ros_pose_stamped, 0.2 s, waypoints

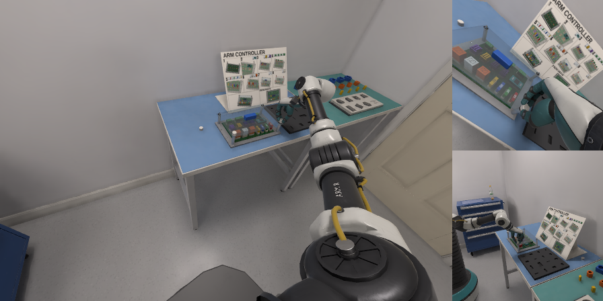R 505 -695 89, 0 -1 -100, 99 -10 0, 9, tips 14 34 124, 23 56 124, 6 60 125, -10 43 56, -22 42 51. Base. Head -36 40. Camera 134 -56 574, 52 -45 -73, -58 -81 9
pose: {position: {x: 0.5046, y: -0.6950, z: 0.0895}, orientation: {x: 0.742, y: 0.670, z: -0.002, w: 0.001}}
gripper: {position: 0.0088}
thumb: {thumb_x: 0.0141, thumb_y: 0.0339, thumb_z: 0.1239}
index: {index_x: 0.0234, index_y: 0.0558, index_z: 0.1245}
middle: {middle_x: 0.0056, middle_y: 0.0595, middle_z: 0.1248}
ring: {ring_x: -0.0104, ring_y: 0.0427, ring_z: 0.0559}
little: {little_x: -0.0217, little_y: 0.0421, little_z: 0.0505}
base: {forward: 0.0000, left: 0.0000, turn_left: 0.000}
head: {pan: -0.627, tilt: 0.697}

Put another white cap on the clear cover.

pose: {position: {x: 0.5048, y: -0.6955, z: 0.0876}, orientation: {x: 0.742, y: 0.670, z: -0.002, w: 0.002}}
gripper: {position: 0.0000}
thumb: {thumb_x: 0.0142, thumb_y: 0.0565, thumb_z: 0.1148}
index: {index_x: 0.0218, index_y: 0.0483, index_z: 0.1216}
middle: {middle_x: 0.0052, middle_y: 0.0434, middle_z: 0.1159}
ring: {ring_x: -0.0107, ring_y: 0.0430, ring_z: 0.0558}
little: {little_x: -0.0207, little_y: 0.0414, little_z: 0.0511}
base: {forward: 0.0001, left: 0.0000, turn_left: 0.000}
